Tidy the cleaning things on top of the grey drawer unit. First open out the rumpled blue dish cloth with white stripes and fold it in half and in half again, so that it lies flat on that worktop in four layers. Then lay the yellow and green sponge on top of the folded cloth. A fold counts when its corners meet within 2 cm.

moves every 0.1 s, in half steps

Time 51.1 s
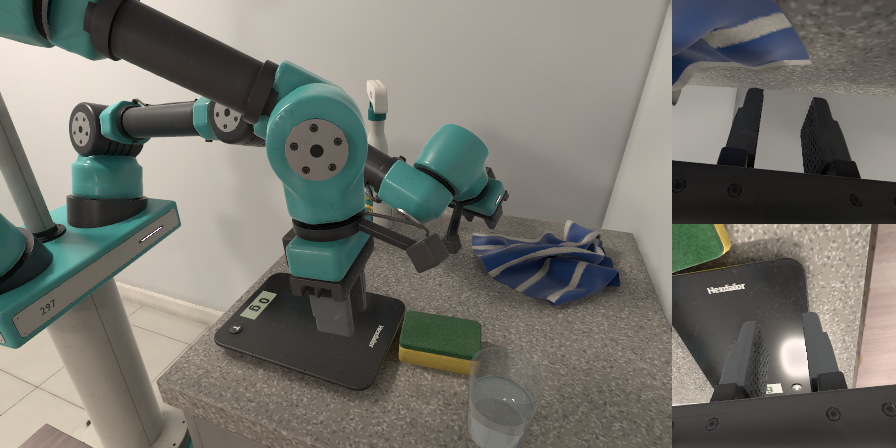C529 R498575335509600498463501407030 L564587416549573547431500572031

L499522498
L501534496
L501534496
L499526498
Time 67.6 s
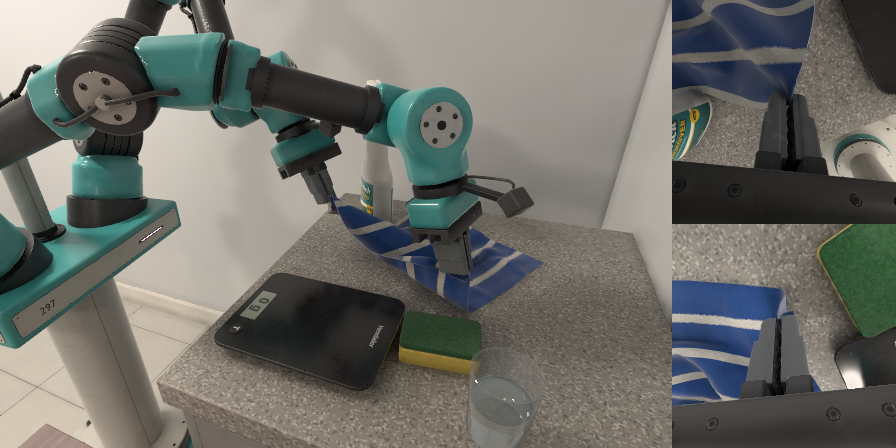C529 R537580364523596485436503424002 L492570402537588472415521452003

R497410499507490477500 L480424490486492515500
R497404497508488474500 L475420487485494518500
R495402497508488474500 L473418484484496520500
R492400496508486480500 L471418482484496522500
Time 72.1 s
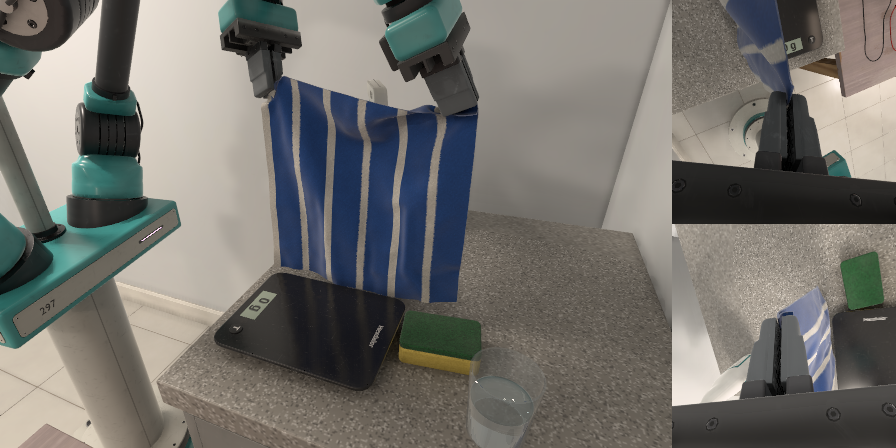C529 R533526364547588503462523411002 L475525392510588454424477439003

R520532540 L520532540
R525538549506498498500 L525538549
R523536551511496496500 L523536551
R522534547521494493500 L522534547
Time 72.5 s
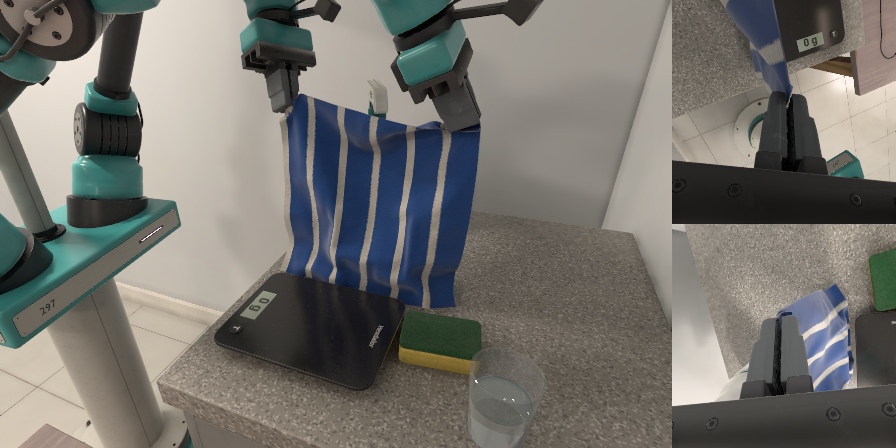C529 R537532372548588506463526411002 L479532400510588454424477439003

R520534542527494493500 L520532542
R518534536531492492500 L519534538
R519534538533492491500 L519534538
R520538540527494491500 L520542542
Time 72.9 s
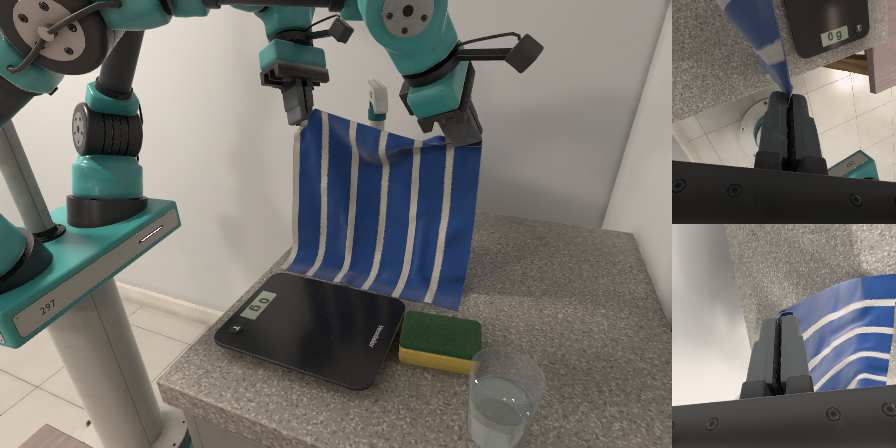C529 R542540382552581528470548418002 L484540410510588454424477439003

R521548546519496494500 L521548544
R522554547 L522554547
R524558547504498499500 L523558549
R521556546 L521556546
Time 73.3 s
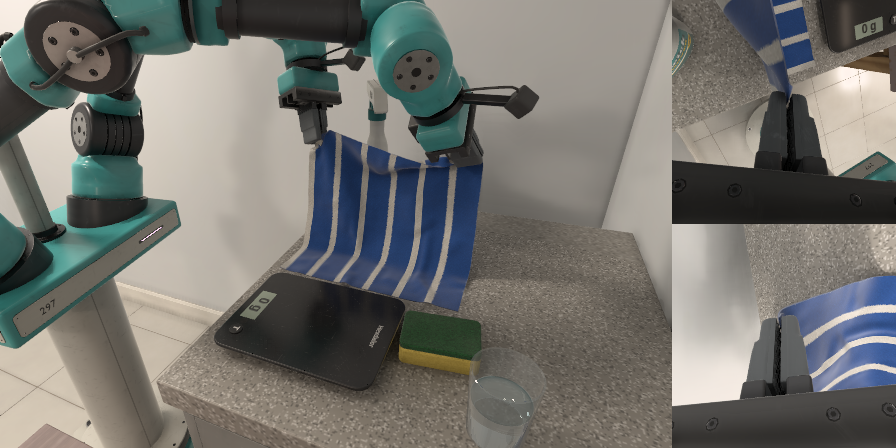C529 R547552392554577536473556421002 L489551420510588454424477439003

R520550542 L520550542
R515538533 L515538531
R509524520 L509524520
R504510507 L505512509
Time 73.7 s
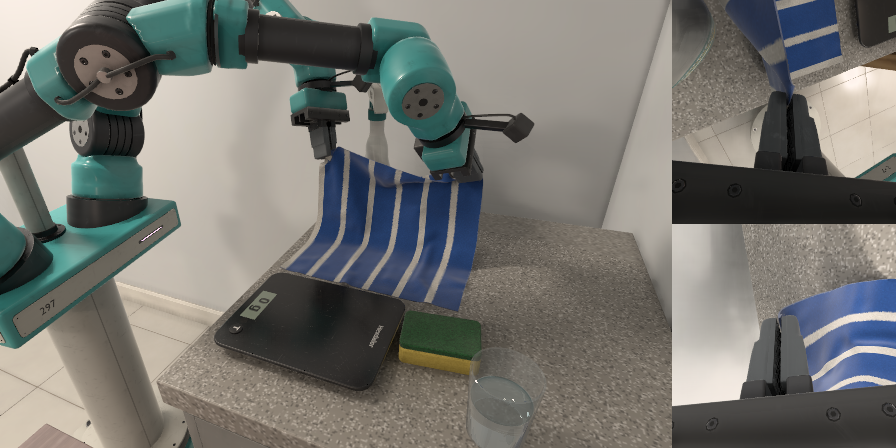C529 R550560399554576536473556421002 L492560427510588454424477439003

R501504502
L500500500
R500500500
hold
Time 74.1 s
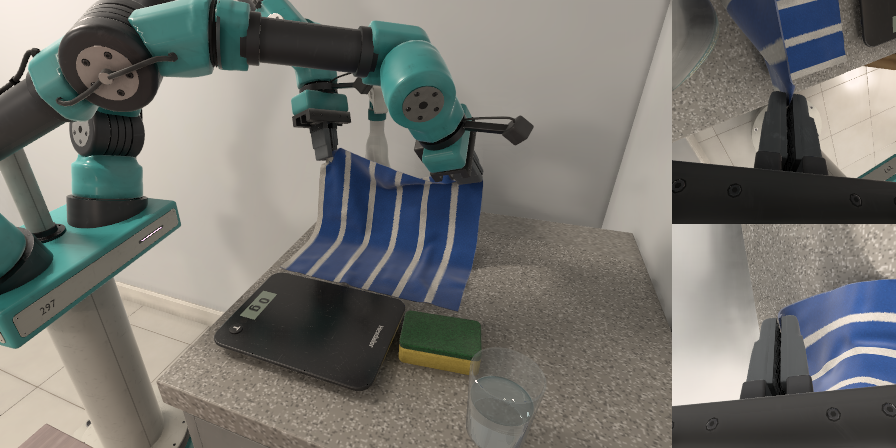C529 R550561400554576536473556421002 L492560427510588454424477439003

hold
hold
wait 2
R498506494497500503500 L496506495
R494516489496500506500 L492516490
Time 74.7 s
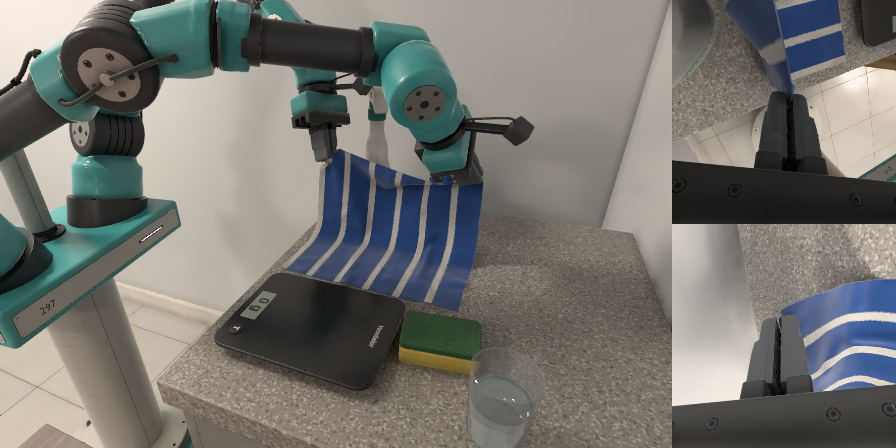C529 R550561399553577535473555421002 L492561427510588454424477439003

R489528480491500509500 L487528481504498501500
R485536473487502513500 L482538472506498500500
R482540464484502514500 L477540463508498499500
R478538459482502516500 L474538460510498499500
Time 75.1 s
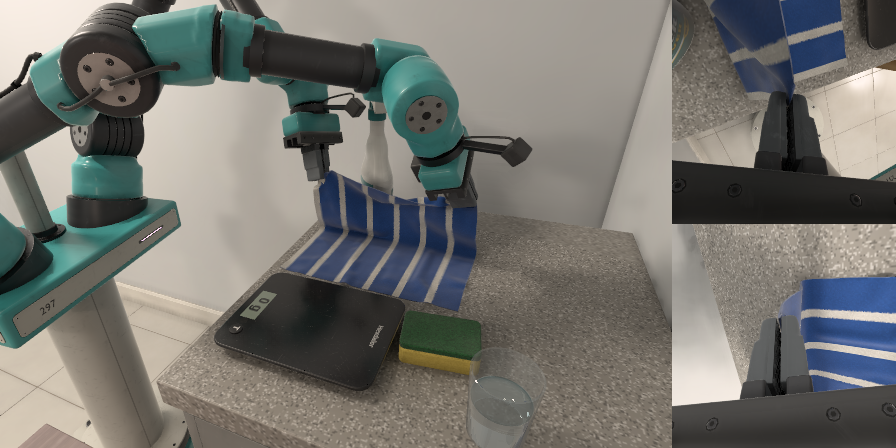C529 R546569392545585526467543416002 L488569420511591459425480437003

R476534453480502517500 L472532454514496497500
R475530449479500520500 L472528448514496497500
R475530449481500519500 L473530450514496497500
R478534453482502516500 L477534455514496497500
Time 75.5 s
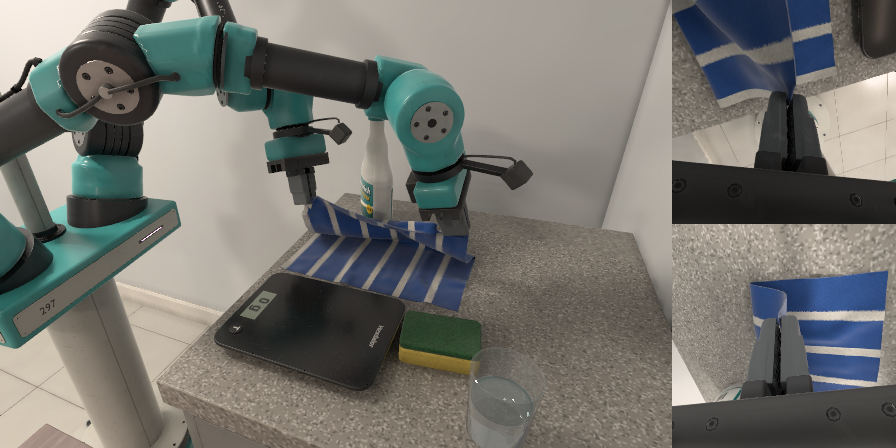C529 R542575383534593515462528412002 L482575411513594468427487433003

R480540458484502514500 L480538460514496497500
R484542465485500513500 L484540465512496498500
R485542467487500511500 L485542469511496496500
R486538471489502510500 L486540471509498497500
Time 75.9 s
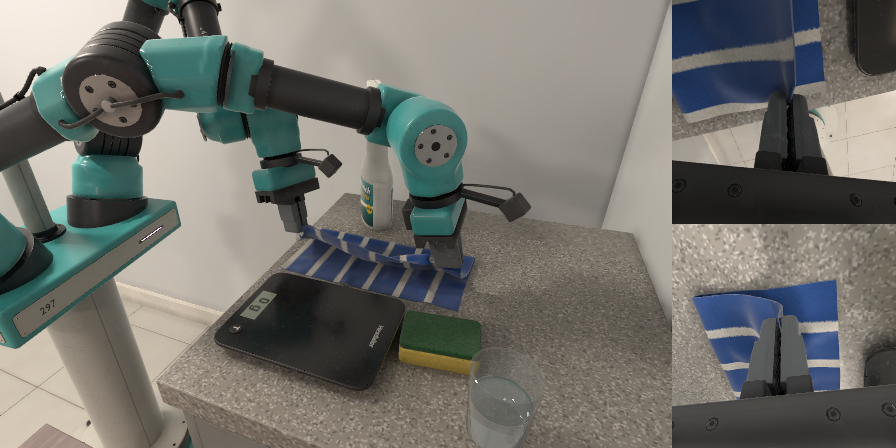C529 R537585374525597503459513410002 L478585402516596479429497430002

R489528478490502508500 L489528478508498499500
R493520485494500506500 L494518487
R497508492497500503500 L496510493502500499500
hold
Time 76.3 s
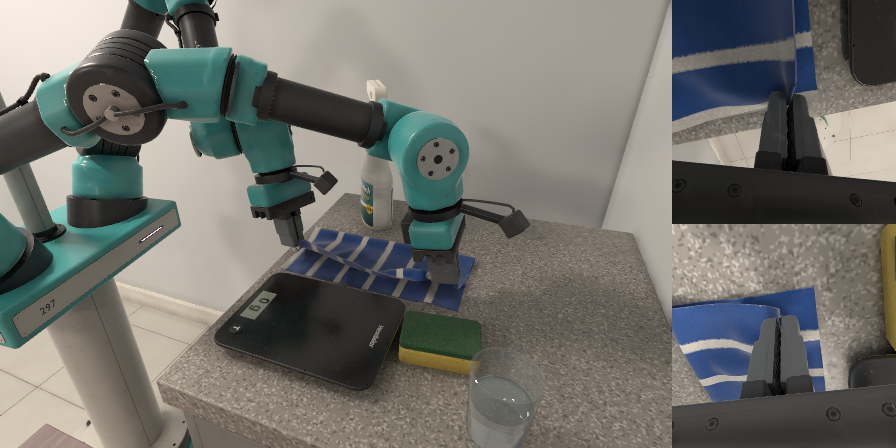C529 R536589371521598499458508409002 L477588399516597482429499430002

hold
hold
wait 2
R500506500 L500504500
R500514500 L499512498
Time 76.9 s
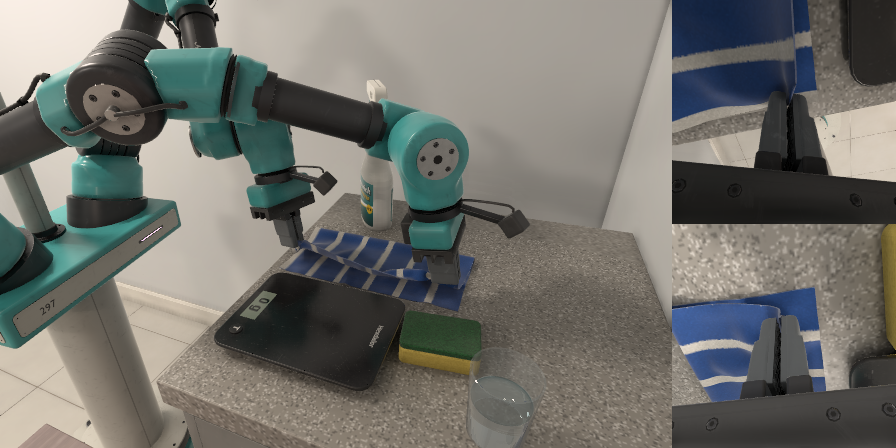C529 R536589371521598499458508409002 L477589399516597482429499430002

R503522501 L497522497
R503524501 L496524495
R502522499 L497522497
R502516499500500500524 L497516499500500500523
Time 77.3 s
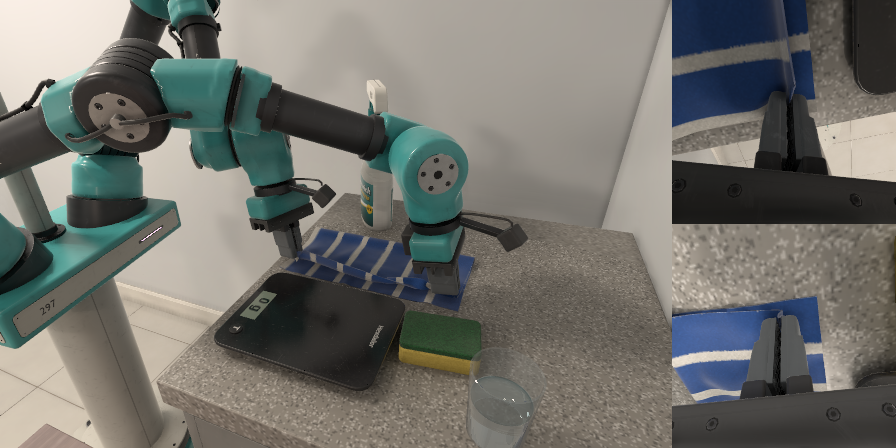C529 R537594371521598499458508409003 L476594398516597482429499430004

L498508501
R500504500
L500500500
hold
hold
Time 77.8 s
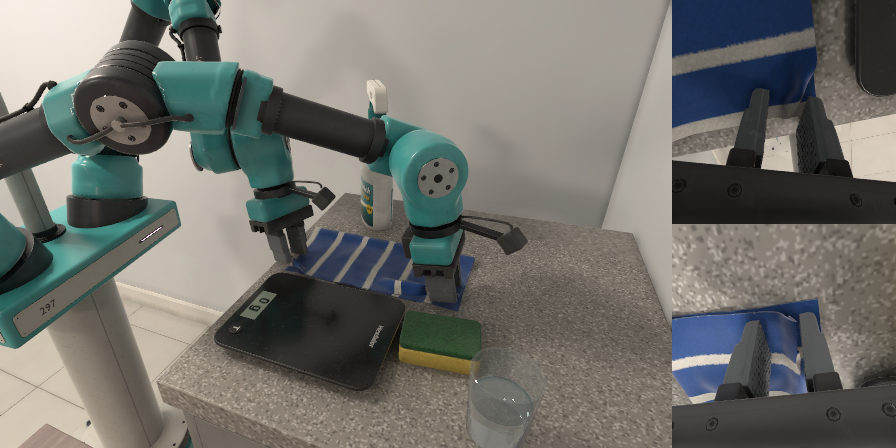C529 R537595371521598499458508409026 L476594398516597482429499430025

R500490500 L499490498
R499478498 L499480498500498500500
R496462495 L499468498500494500500
R490454489500498500507 L501464497499488503500
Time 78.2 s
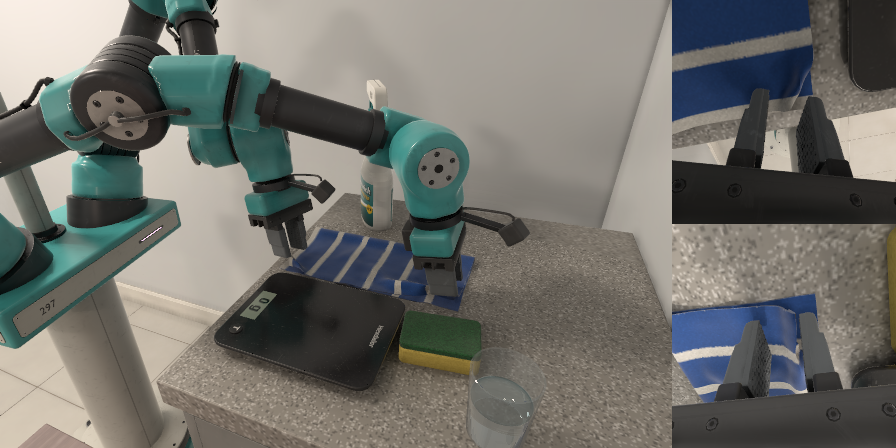C529 R537592371521598499458508409026 L476591398516597482430499429025

R477452474502496499500 L503470501499474504500
R462462456504496501518 L504482505497458505500
R446474438504494501500 L505494509498446507500
R434482427506494500513 L506500513496440508504
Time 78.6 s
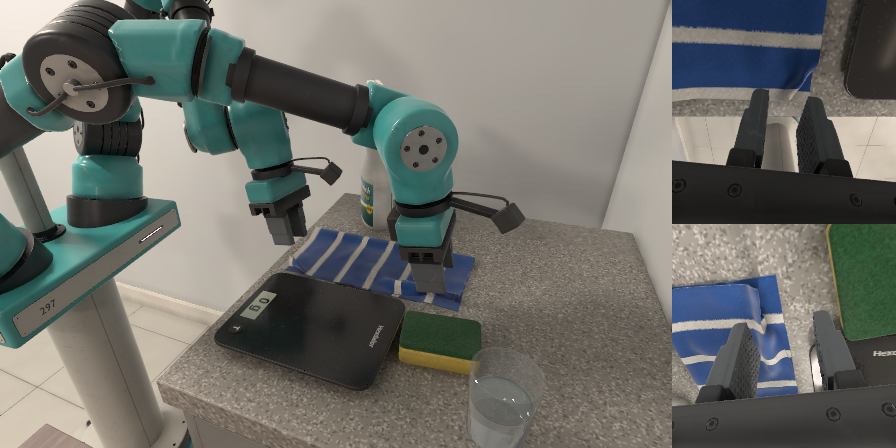C529 R529582362521598502462510408045 L477586399517597486453495412025

R428484423506492500500 L508504512497438509500
R429486425506492500513 L508504512497438509500
R430486422506492500500 L506504513499438509500
R430486424506492500512 L506504513498438507500
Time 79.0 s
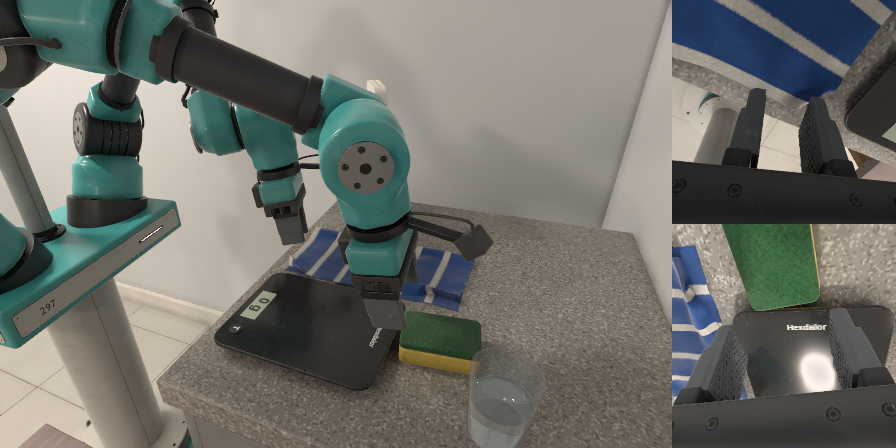C529 R513579345521597508467515407066 L478587402516598491500491400029

R434486427504492501500 L506504513496438508500
R437486432504492501505 L506502513497438509504
R451490447504494501500 L506502511497436509500
R470496468 L506504511498438507500
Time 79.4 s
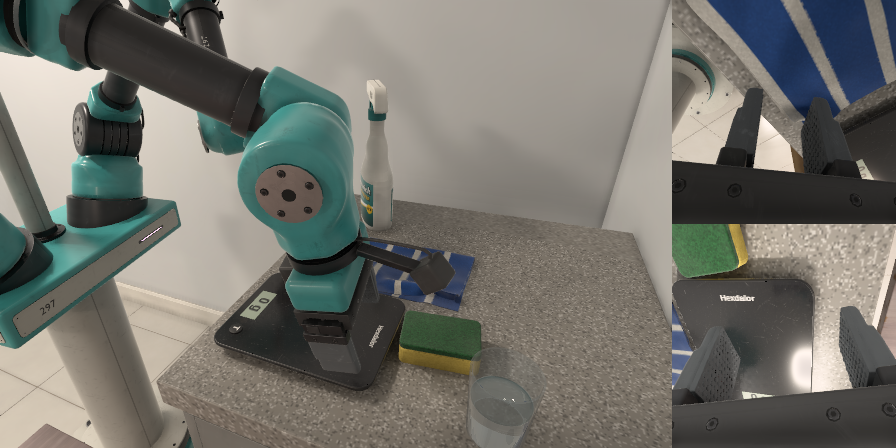C529 R500576331521597512472518406080 L479587404512599495545490411033

R485498486 L506504513498438507500
R496500495501500502500 L506504511497438509500
L506504511497440509500
L506504511496444508500
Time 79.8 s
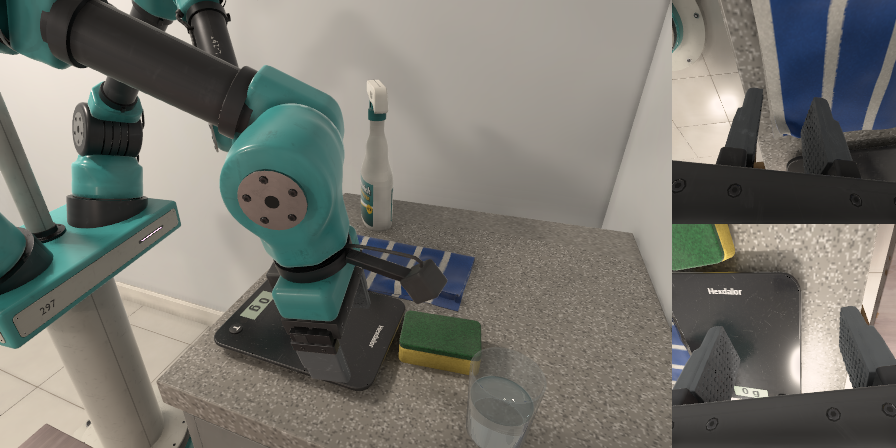C529 R498576329520597513473518406080 L481588407507600498581493442033

L503502508497458505500
R500500500 L502502506499474504500
L501500502501488502500
L502500499500496500500
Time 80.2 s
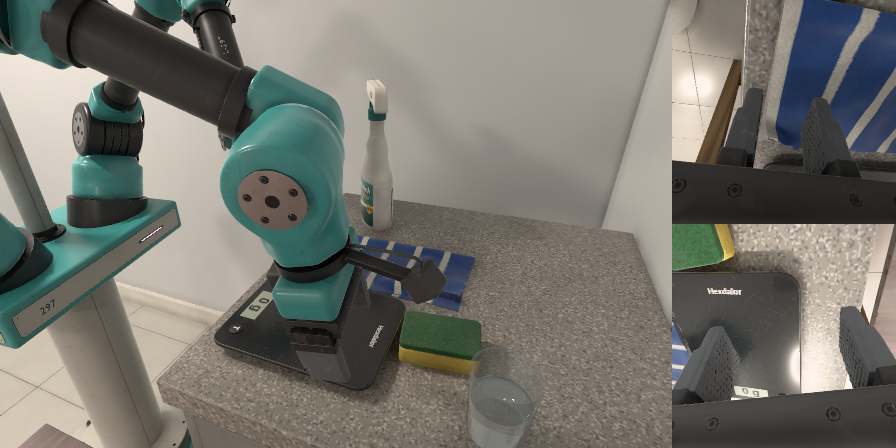C529 R498576329520597513473518406080 L481589408505600498592495461033

hold
L500500500
R501500504500500500460 L501498502500500500503
R507502521498502501460 L500500506
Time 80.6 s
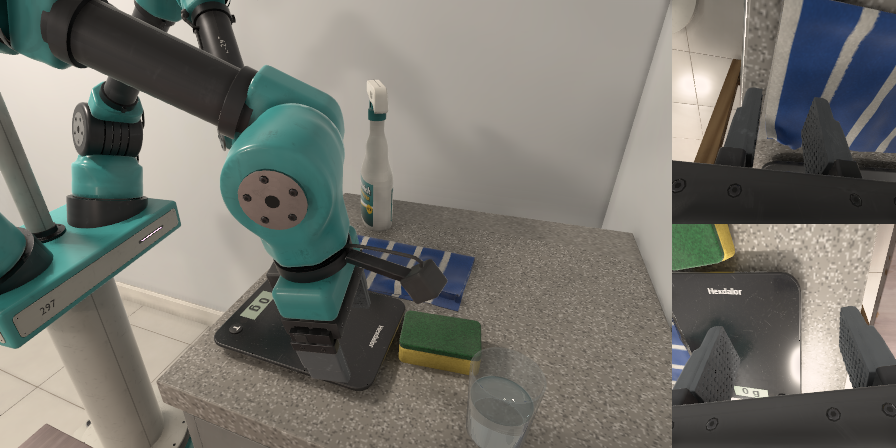C529 R498576329520597513472518406077 L481588408505600498592495462037

R516506543496504499460 L499500511
R528510571493506498460 L498500520
R535514592489508499460 L497498528
R535514600489510499460 L497500535
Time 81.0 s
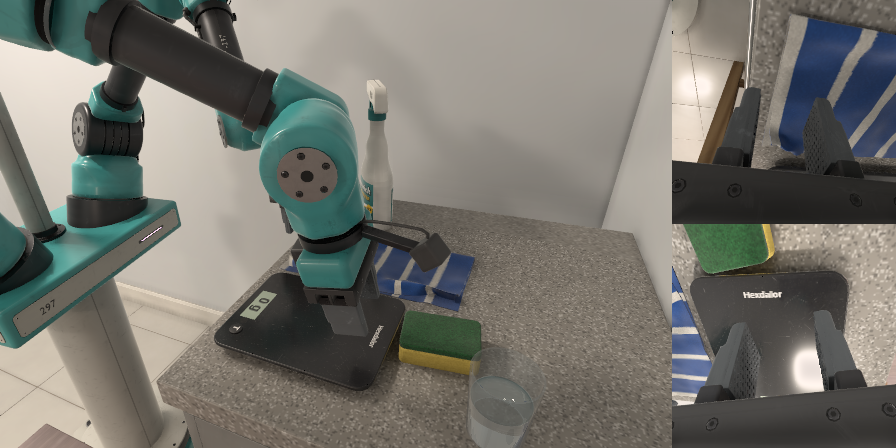C529 R504578343521598507468513406041 L481588412505600498592495462036

R536514602489510499460 L497498535
R537514597489510499500 L496498533
R537518597489510499500 L498500532
R532528584493506498500 L499500523
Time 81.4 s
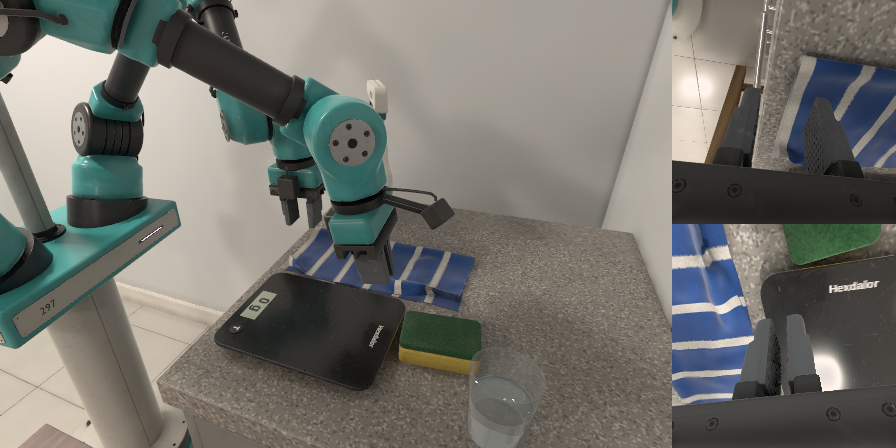C529 R511581365521598497461506408005 L480588420505600498592495462036

R529538568495504497500 L499500515
R525546549497502499500 L498500507
R520546535
R520538515
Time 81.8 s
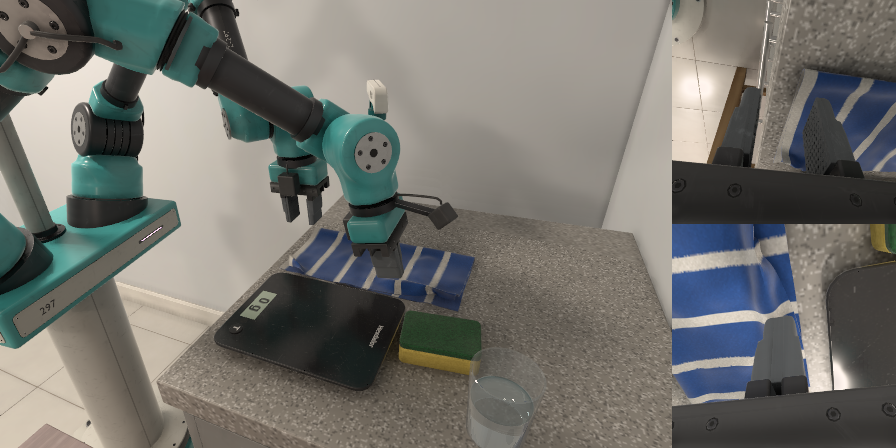C529 R517591376522597495460504409000 L480588422505600498592495462036

R522526501
R526516489501500497500
R531506485
R532500483501500497500
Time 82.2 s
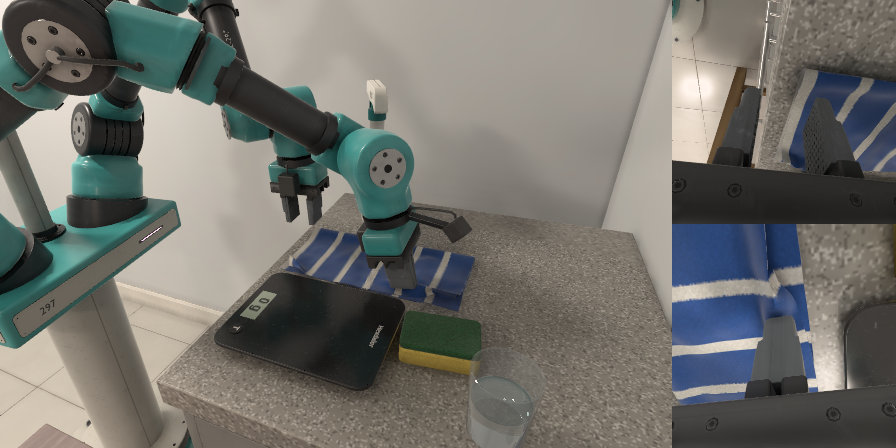C529 R523594375523597495460505409000 L480588422505600498592495462036

R534500482501500496500
R537498484501500496500
R535500486
R537500484501500496500
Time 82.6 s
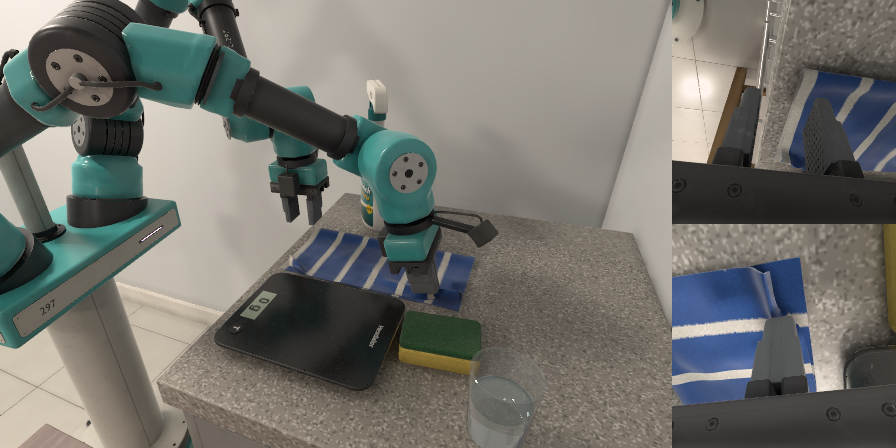C529 R529594372525597496460507409000 L480588422505600498592495462036

R537500484
R534500482501500496500
R535500484
R535500484501500496500
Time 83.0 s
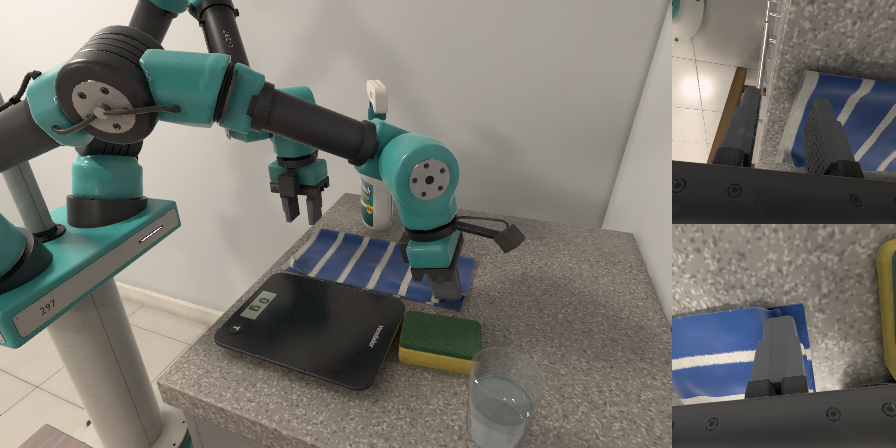C529 R538594368528596497460508409000 L480588422505600498592495462036

R537498484
R534496482501500496500
R530492488
R515476493
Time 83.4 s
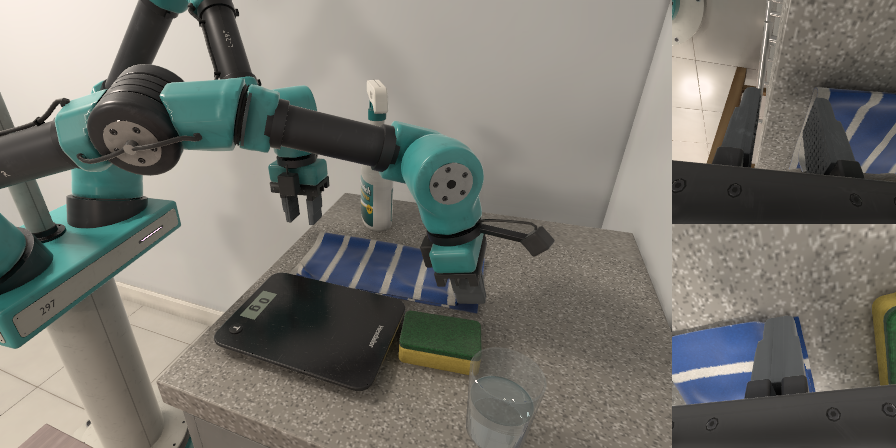C529 R545593365530595497460510409000 L480588422505600498592495462036

R502462499
R496460501499500498500
R495472504
R496484501
